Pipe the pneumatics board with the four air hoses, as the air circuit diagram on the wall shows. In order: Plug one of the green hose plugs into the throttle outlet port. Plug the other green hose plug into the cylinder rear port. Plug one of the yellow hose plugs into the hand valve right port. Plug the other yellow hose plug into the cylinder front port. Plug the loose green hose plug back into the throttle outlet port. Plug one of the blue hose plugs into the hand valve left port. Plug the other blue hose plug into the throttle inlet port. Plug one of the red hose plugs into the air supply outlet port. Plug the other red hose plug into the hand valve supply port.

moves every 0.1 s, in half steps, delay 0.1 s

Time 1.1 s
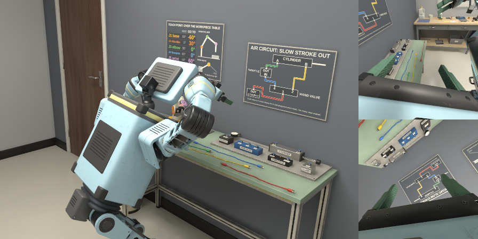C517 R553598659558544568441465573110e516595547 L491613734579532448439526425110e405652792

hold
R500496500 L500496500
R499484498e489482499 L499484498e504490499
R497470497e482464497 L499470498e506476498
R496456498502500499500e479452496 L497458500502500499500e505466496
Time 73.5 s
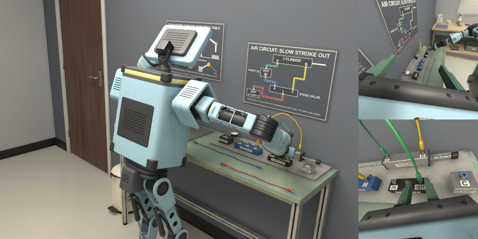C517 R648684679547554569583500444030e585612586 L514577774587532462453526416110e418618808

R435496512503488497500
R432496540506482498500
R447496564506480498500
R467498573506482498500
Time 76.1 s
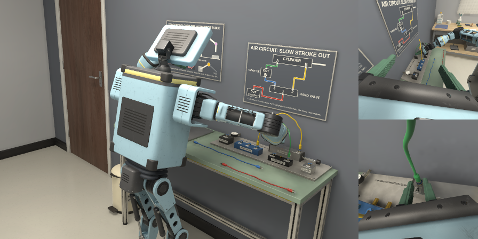C517 R645682726534550580592500461024e601620620 L514577774587532462453526416110e418618809

R505502506
R501500504
R501500502
hold
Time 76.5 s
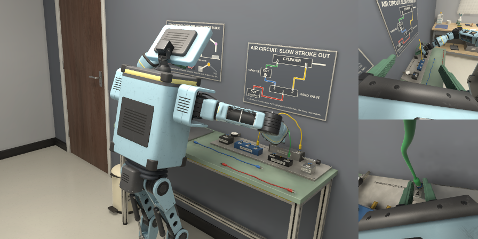C517 R646682729534550580592500461024e602619622 L514577774587532462453526416110e418618808

hold
hold
R500500500500500500476
hold
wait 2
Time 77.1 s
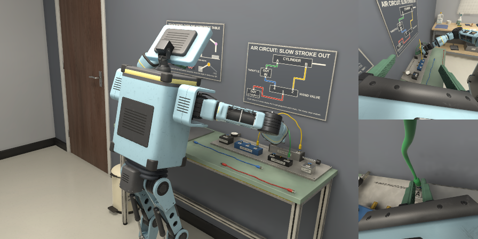C517 R646682729534550580592500461013e602620622 L514577774587532462453526416110e418618808

R499506498
R499512498
R497520497
R497524497
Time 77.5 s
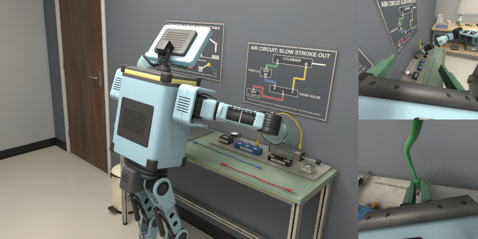C517 R646682729534549580592500461013e601621622 L514577774587532462453526416110e418618808

R497526497
R497522497495500504500
R497516497
R499508498
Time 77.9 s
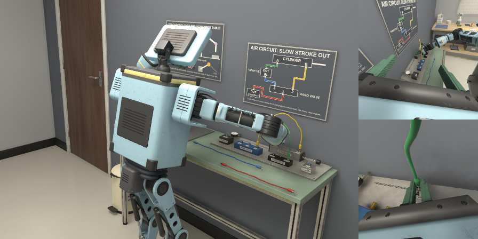C517 R646683729534548581592500461013e601622622 L514578774587532461453526416110e418618808

R499504498
R497502500
R497500500
hold
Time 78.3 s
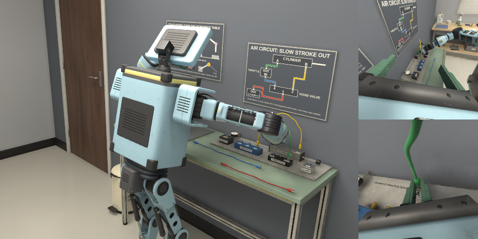C517 R646683729534550580592500461013e602620622 L515578775587532462453526416110e418618809

hold
R499500498500500500517
hold
hold
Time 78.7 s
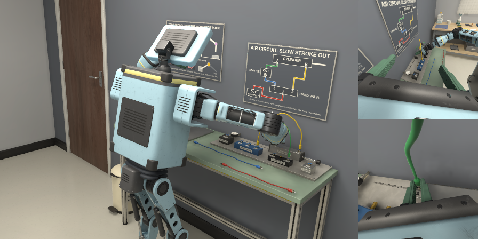C517 R646683729534550580592500461013e602620622 L514577774587532462453526416110e418618809

hold
R495502491
R486500473
R472500450
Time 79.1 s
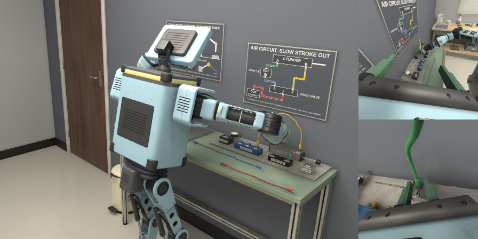C517 R646683728534550580592500461030e601620621 L514577775587532462453526416110e418618808

R463500430
R456502415500500503500
R452502410499504508500
R452502423496512521500
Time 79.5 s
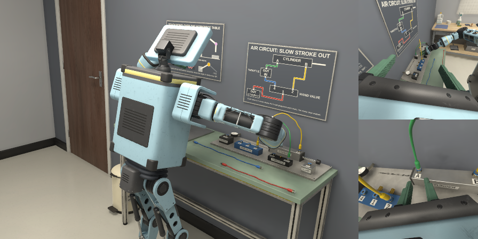C517 R638683714534551579592500460030e596620606 L514577774587532461453526416110e418618808

R456502446492520538500
R450502471489526550500
R439502488487530554500
R428502500487530554500
